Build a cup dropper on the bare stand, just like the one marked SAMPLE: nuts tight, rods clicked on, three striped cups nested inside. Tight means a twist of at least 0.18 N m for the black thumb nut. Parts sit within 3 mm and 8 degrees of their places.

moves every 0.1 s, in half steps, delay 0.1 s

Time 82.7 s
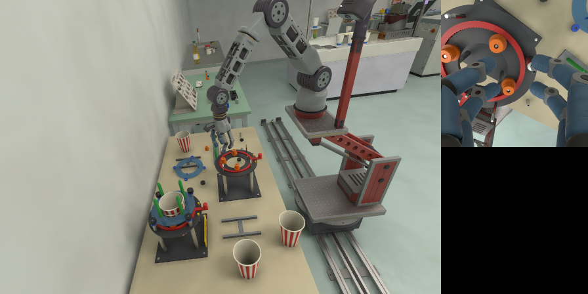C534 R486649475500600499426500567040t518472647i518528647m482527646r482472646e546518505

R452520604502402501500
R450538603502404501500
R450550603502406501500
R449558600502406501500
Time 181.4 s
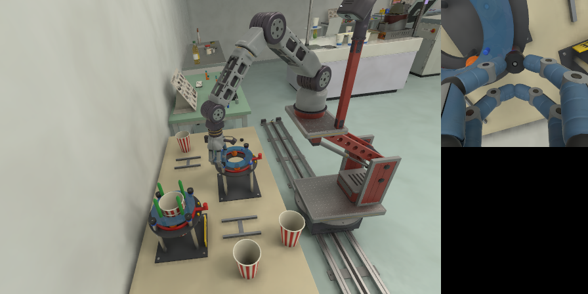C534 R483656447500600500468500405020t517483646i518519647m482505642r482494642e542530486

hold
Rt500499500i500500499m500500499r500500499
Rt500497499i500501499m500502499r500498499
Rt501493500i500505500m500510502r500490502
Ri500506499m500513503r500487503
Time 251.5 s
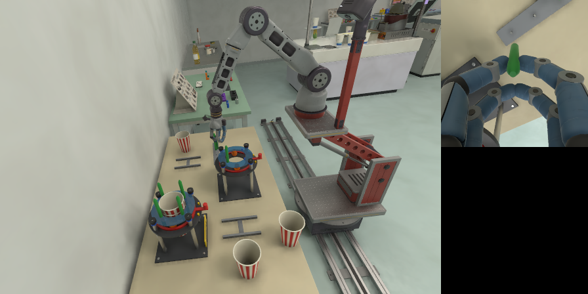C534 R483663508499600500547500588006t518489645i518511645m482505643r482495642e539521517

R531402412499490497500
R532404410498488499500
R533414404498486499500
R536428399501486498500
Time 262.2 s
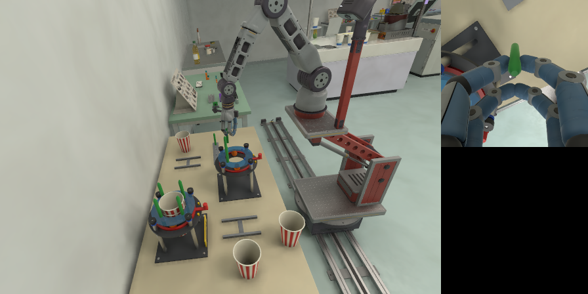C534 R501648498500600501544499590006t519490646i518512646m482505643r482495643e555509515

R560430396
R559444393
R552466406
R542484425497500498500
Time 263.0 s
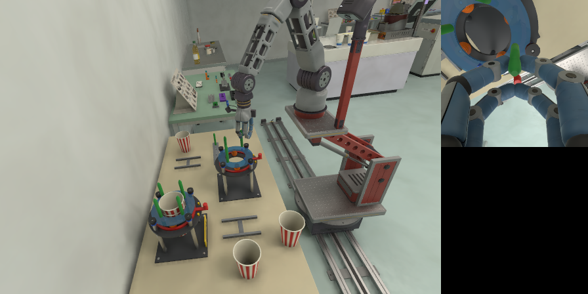C534 R516639471500600500544500590006t519490646i518512646m482505643r482495643e568505505

hold
R500502500
R500506500
R501510498
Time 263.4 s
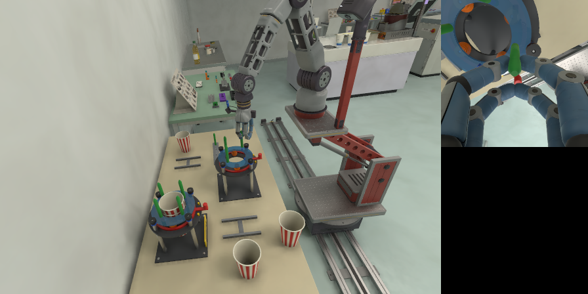C534 R516640471500600500544500590006t519490646i518512646m482505643r482495643e567505505

R501512498
R501512498
R502510501
R502508501
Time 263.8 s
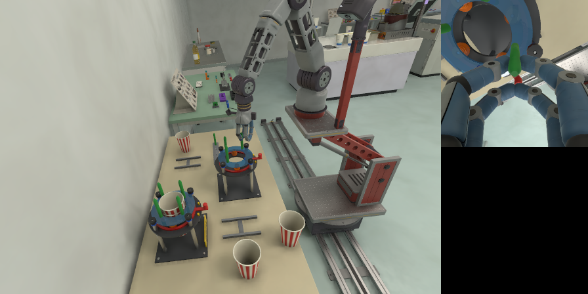C534 R516642470500600500544500590006t519490646i518512646m482505643r482495643e566506504

R502510501
R500512500
R500512500
R502512501
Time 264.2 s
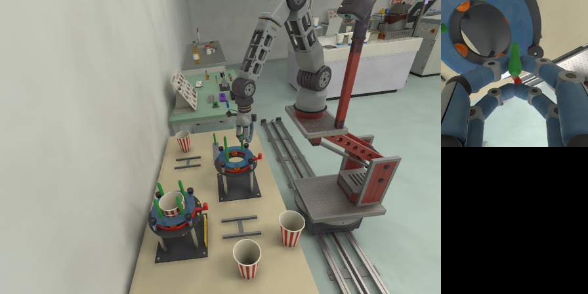C534 R516644471500600500544500590006t519490646i518512646m482505643r482495643e565506503

R502516501
R502518501
R502522501
R500500500500500500500
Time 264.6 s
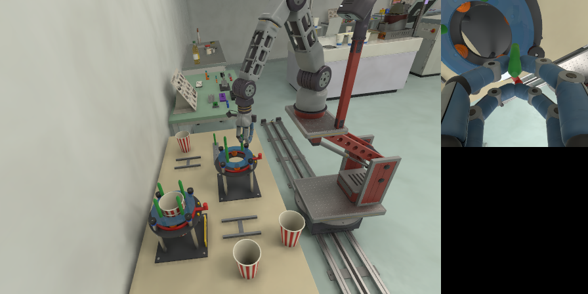C534 R516644470499600500544501590006t519490646i518512645m482505643r482495643e565507502

R502500501501500498500
hold
hold
hold
hold
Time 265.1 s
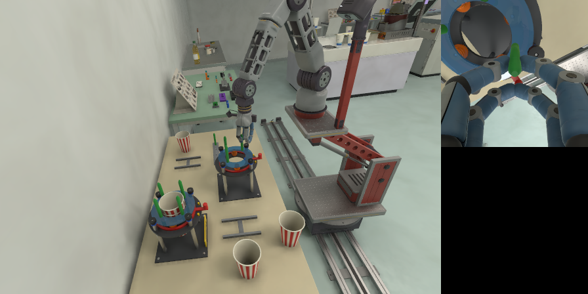C534 R516644470499600500544500590006t519490646i518512645m482505643r482495643e565507502

R502498501
R502494501
R502494501
R502494501
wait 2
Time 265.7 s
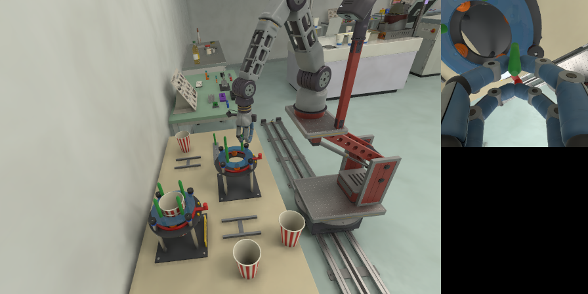C534 R516644470500600500543500590006t519490646i518512646m482505643r482495643e565506503

R502496501t500514494i500480491m500485492r500515492
Rt500501500i500499500m500499500r500501500
Rt500499500i500501500m500501500r500499500
R502498501
Rt500500499i500500499m500500499r500500499
Rt500500499i500501499m500500499r500500499
Rt500496499i500505500m500504500r500496500
Rt500495500m500508502r500493502
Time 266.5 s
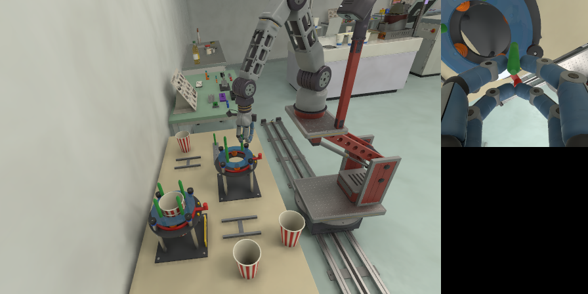C534 R516643471500600500544500590012t519486646i518514645m482507644r482492644e566506503

Ri500504501m500509502r500492502
Ri500501501m500507502r500493502
R500496500t500499500i500501500m500505501r500494501
R500476500t500495500i500505500m500507501r500492501
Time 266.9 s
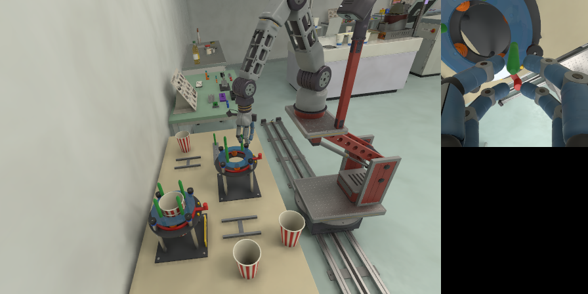C534 R516643471500600500544500590021t519482646i518518646m482516646r482484646e566506503

R497454505t500494500i500506500m500507501r500492501
R487434527
R473432553m500503500
R458460584m500502500r500499500
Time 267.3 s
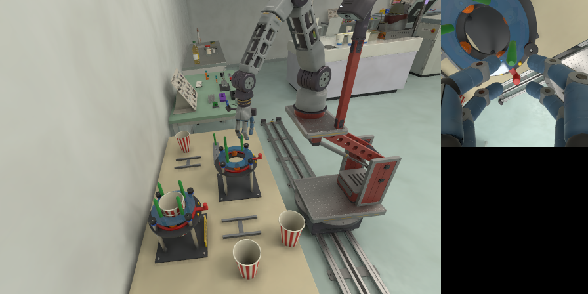C534 R515633474500600500544500590032t519476647i518524646m482523647r482476647e572501510

R450502603501500498500
R449538609
R450554603
R449562600
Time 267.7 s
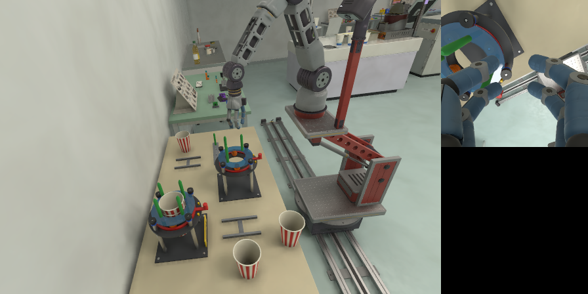C534 R505634495501600500544500590033t519476647i518524647m482524647r482476647e564503517

R451564601
R452566599
R452564599
R452564599
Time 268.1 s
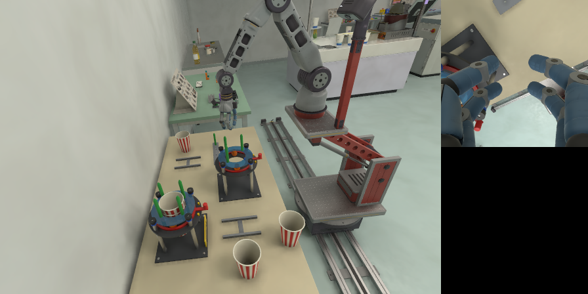C534 R495648515501600499544500590033t519476647i518524647m482524647r482476647e550511525

R452564599
R452566599
R452564599
R454564600
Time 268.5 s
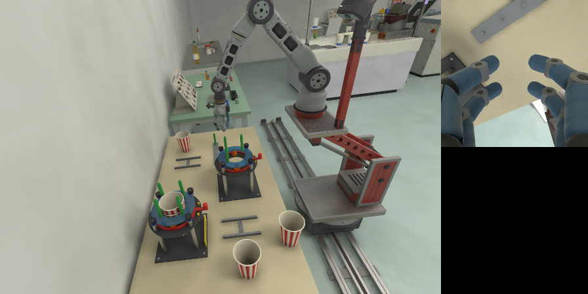C534 R486661536501600499544500590033t519476647i518524647m482524647r482476647e537521536

R454562596
R462558582
R471548561
R482538536
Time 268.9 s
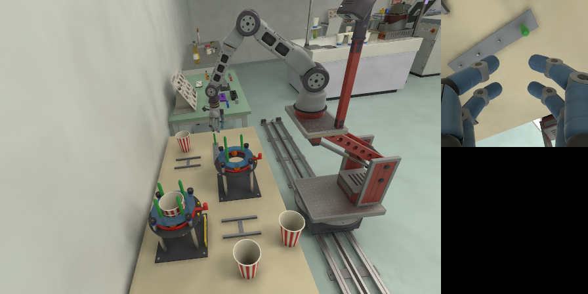C534 R477674555501600499544500590033t519476647i518524647m482524647r482476647e527533547

R491530516
R498518503
hold
hold
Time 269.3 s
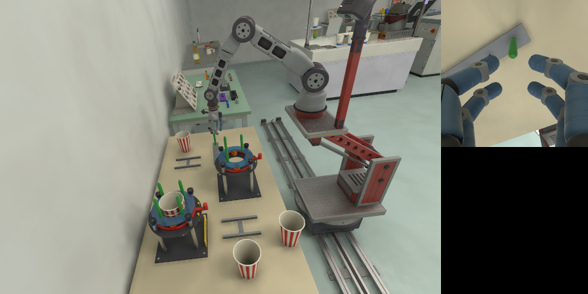C534 R476679558501600500544500590033t519476647i518524647m482524647r482476647e525536549

R499528497t500502500i500498500m500498500r500502500
R499554497t500505500i500495500m500495500r500505500
R499560497t500508500i500492500m500492500r500509500
R501542498t500510500i500490500m500490500r500511500
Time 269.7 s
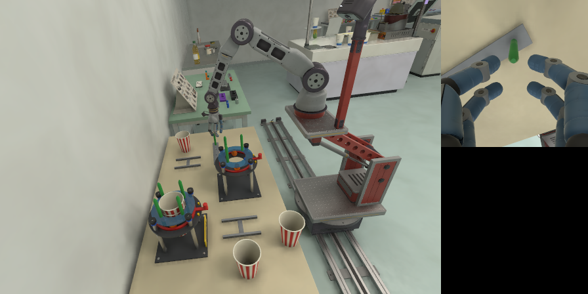C534 R476686558501600500543500590027t519479647i518521647m482521647r482479647e521542549

R498524499t500502499i500496499m500496499r500504499
R500510500t500511496i500484494m500484494r500516494
Rt500502500i500498500m500498500r500502500
Rt500497501i500503501m500498501r500501501
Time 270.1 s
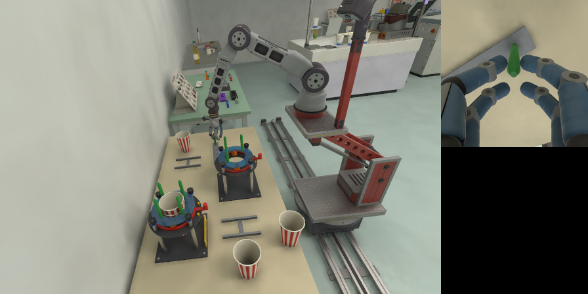C534 R475690557500600500544500590009t519487645i518512645m482509644r482491644e520544549

Rt500504498i500493497m500497499r500503499
Rt500514493i500478489m500481490r500519490
Rt500524488i500467481m500470481r500531481
Rm500474484r500527484
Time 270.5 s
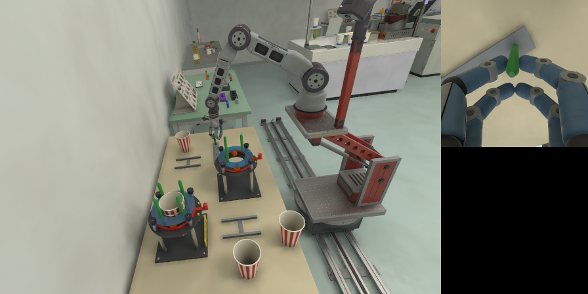C534 R476690557500600500544500590008t519487645i518511644m482506643r482495643e520544549

Rt500523488i500469482m500474484r500527483
Rt500523487i500468481m500473483r500527482
hold
hold
hold
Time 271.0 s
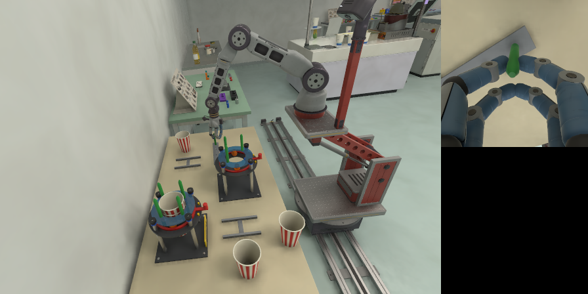C534 R476690557500600500544500590007t519488645i518511645m482505643r482496643e520544549

hold
R502478497
R505454487
R517430457
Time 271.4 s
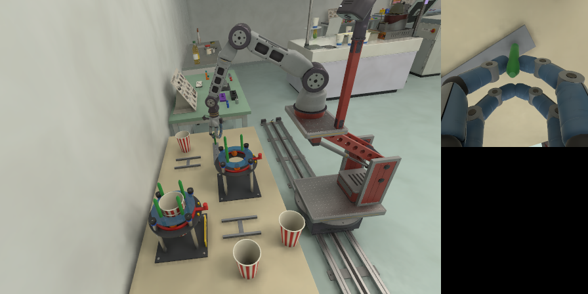C534 R476686556500600500544500590007t519488645i518511645m482505643r482496643e522541548

R529424427
R537420408
R538424407
R539424405500500500500
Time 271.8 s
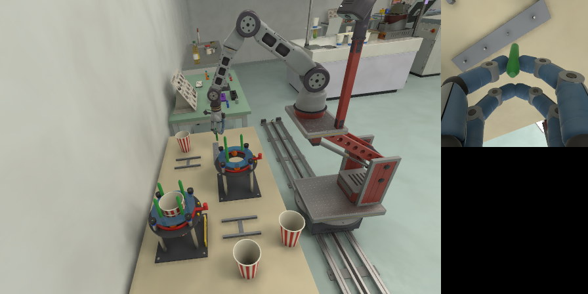C534 R482670539500600500543500590006t519488645i518511645m482505643r482496643e532526537

R540426403
R538426402
R537426404
R537424404
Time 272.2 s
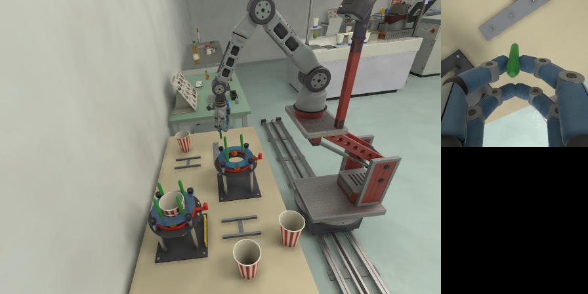C534 R490654519499600501544500590006t519488645i518511645m482505643r482496643e545514525

R539424405
R539424405
R539426405
R540426403
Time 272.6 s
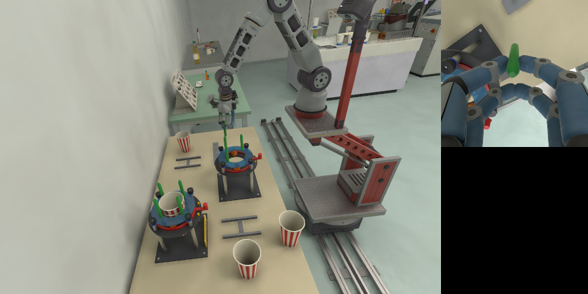C534 R498638500499600501544500590006t519488645i518511645m482505643r482496643e560506517

R540424403
R539424405
R540432403
R541458397
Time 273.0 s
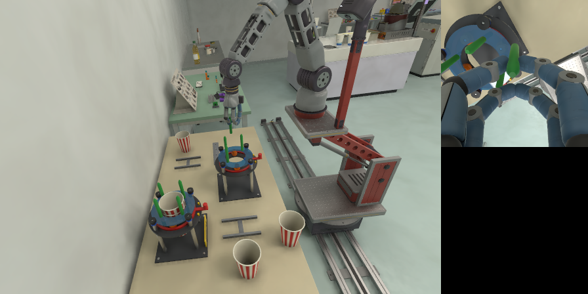C534 R506623479499600501544499590006t519488645i518511645m482505643r482496643e572501513

R543490394
R540534399
R536566410
R529574427
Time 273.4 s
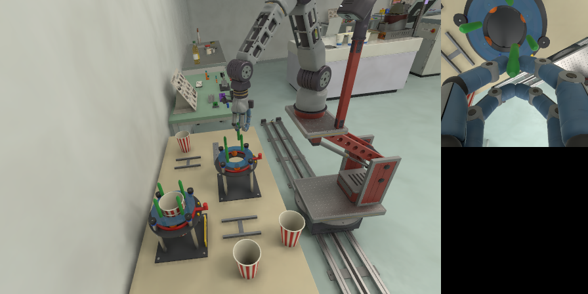C534 R514628459500600501544499590006t519488645i518511645m482505643r482496643e571504502

R523562446
R512546470
R505536487498500499500
R502520497
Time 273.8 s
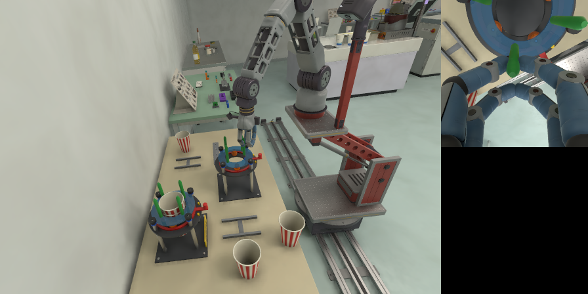C534 R517638451500600501544499590006t519488645i518511645m482505643r482496643e567508495

hold
hold
hold
R500502500
R499506502
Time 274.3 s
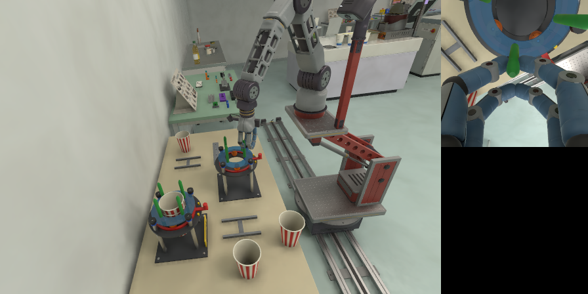C534 R517639451500600501544499590006t519488645i518511645m482505643r482496643e567509494

R499510502
R500510500
R502510501
R503510504
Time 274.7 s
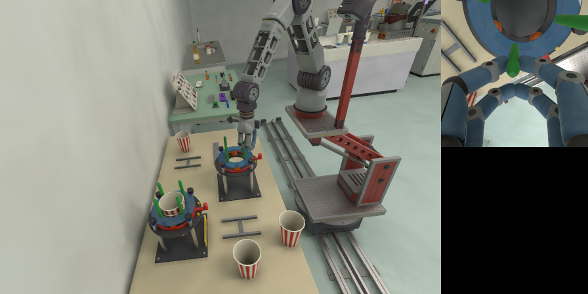C534 R517641451500600501544499590006t519488645i518511645m482505643r482496643e566510493

R501510503
R500510500
R500512500
R500512500
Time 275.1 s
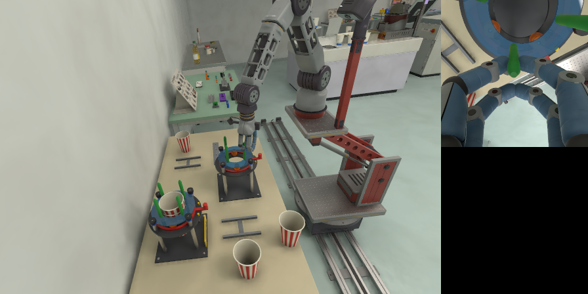C534 R517644451500600501544499590006t519489645i518511645m482505643r482496643e565510493

R500512500
R502516501i500467480
R502520501498500499500
R502522501
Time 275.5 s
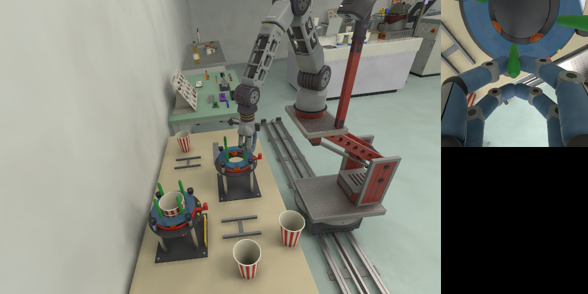C534 R517644451499600500543500590006t519489644i518511644m482505643r482496643e565511492

R500500500500500500500
R500500500501500498500
hold
hold
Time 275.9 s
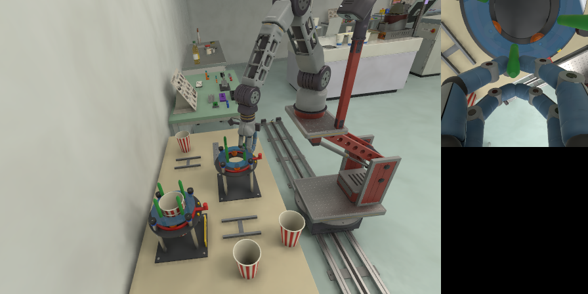C534 R517644451499600500544500590006t519489644i518511644m482505643r482496643e565511493

hold
hold
R501498503
R501494503
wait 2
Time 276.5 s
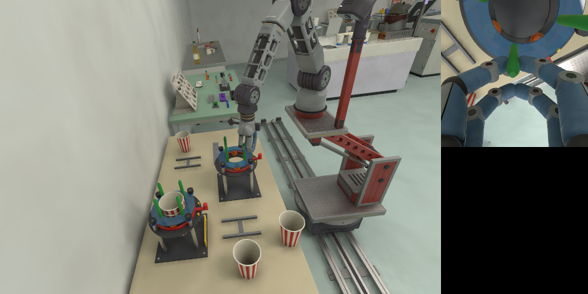C534 R517644451500600500543500590007t519488645i518510645m482505643r482496643e565510493

Rt500513495i500482492m500485493r500515493
Rt500501500i500499500m500499500r500501500
R500498500t500499500i500501500m500501500r500499500
hold
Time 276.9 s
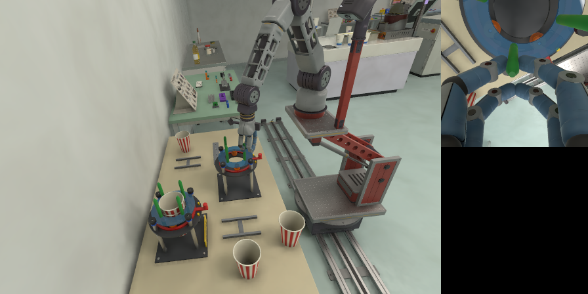C534 R517644451500600500544500590011t519485646i518512645m482508644r482494644e565510493

Rt500500499i500500499m500500499r500500499
Rt500500499i500500499m500500499r500500499
Rt500499499i500502499m500501499r500499499
Rm500501500r500499500
Ri500501500
Rm500501500r500499500
R500496500t500497501i500504501m500508502r500491502
R500476500t500492502i500508502m500513503r500486503
R495450504499500497500t500488502i500512502m500516503r500484503
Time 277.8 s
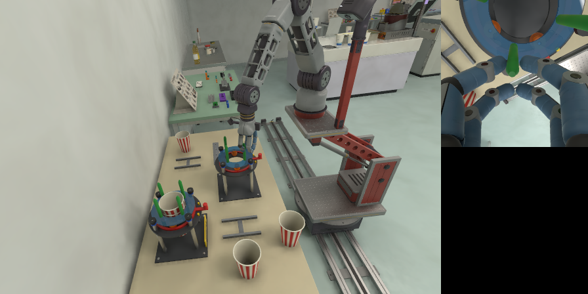C534 R517643451500600500544500590017t519483645i518516645m482512644r482488644e566510494

R478432520t500487501i500513501m500515501r500485501
R454430541t500488500i500513500m500514500r500486500
R429452566t500489500i500512500m500513500r500487500
R408482584502500501500t500489500i500512500m500512500r500487500
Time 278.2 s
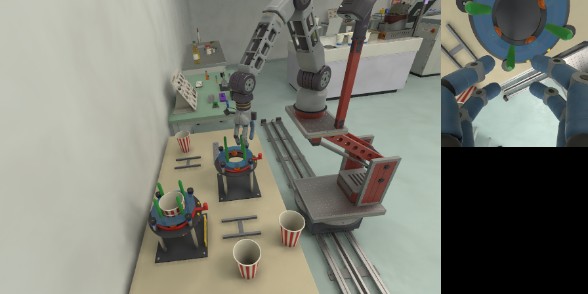C534 R511630457501600499544500590048t519467646i518531646m482530646r482470646e568505502

R398502592t500489500i500512500m500512500r500488500
R398504592t500489500i500512500m500512500r500488500
R399508591t500489500i500512500m500512500r500488500
R402520590t500491500i500510500m500510500r500490500
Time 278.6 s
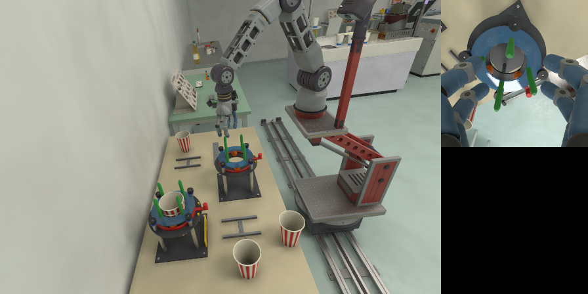C534 R491629476501600500544500590076t519453647i518545647m482545646r482455646e557509509

R403532588t500496500
R404542586
R407548586
R407550586
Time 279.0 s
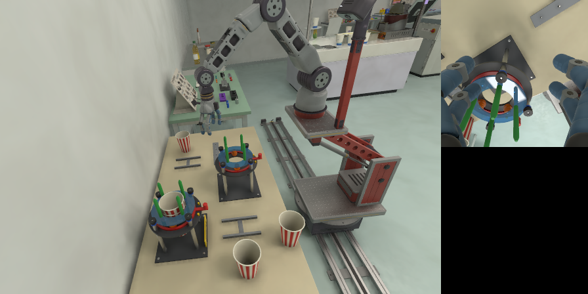C534 R471636494501600500543500590090t519447647i518553647m482553646r482448646e542518515

R407552586
R408550584
R408550584
R405550585
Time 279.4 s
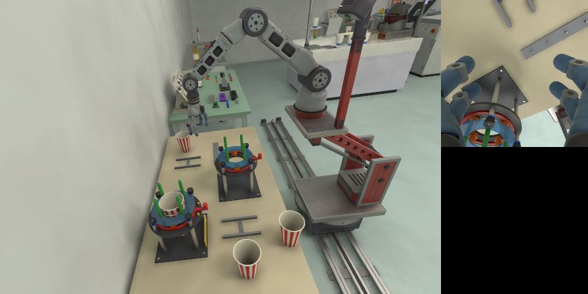C534 R452647512501600499543500590090t519447647i518553647m482553646r482447646e527532523

R407550586
R408550584
R408550584
R409550582
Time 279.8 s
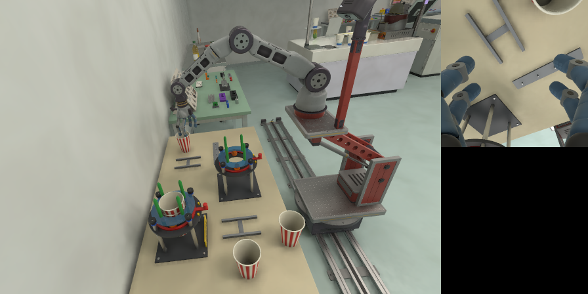C534 R433657530501600499543500590090t519447647i518553647m482553646r482447646e514553533

R423544572
R440538554
R461530533
R479526518
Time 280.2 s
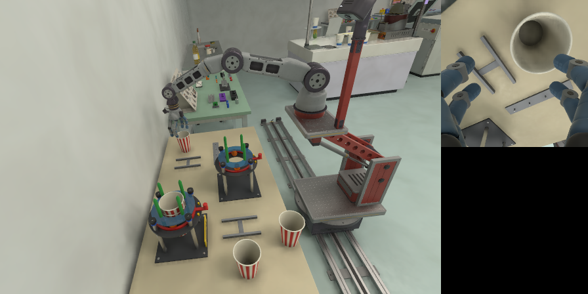C534 R418666544501600499543500590090t519447647i518553647m482553646r482447646e507574539

R492516507
hold
hold
hold
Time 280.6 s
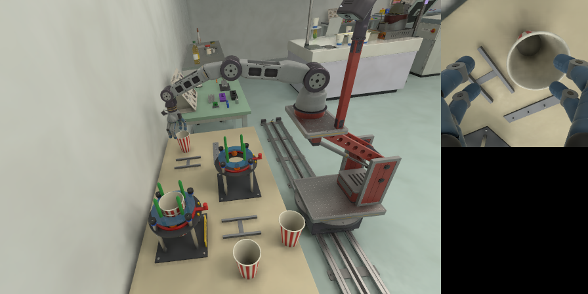C534 R416669546501600500544500590090t519447647i518553647m482553646r482447646e506577540

hold
Rt500492500i500503500m500492500r500493500
Rt500496501m500485500r500494500
Rt500492500m500486501r500489499
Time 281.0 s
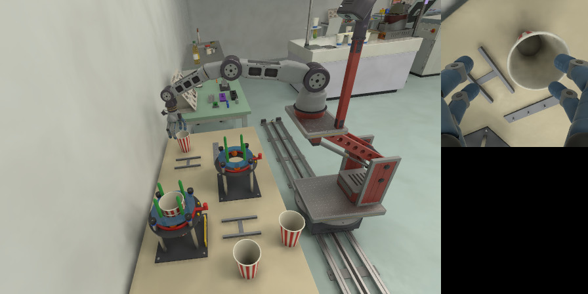C534 R416669546501600500543500590097t519442647i518555647m482546646r482443647e506577539

Rt500492500m500489501r500490499
Rt500491499m500490501r500491499
Rt499492499m500489500r500493499
Rt499492499m500489500r500493499
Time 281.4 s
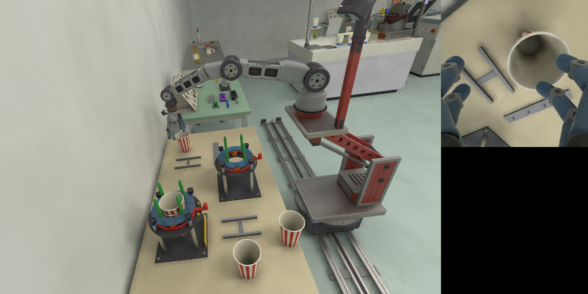C534 R416669545501600500543500590107t519432646i518555647m482532647r482432646e506577539

Rt500493499m500489500r500494499
Rt500493498m500491499r500494499
Rt500492497r500494498
Rt500493497r500494498
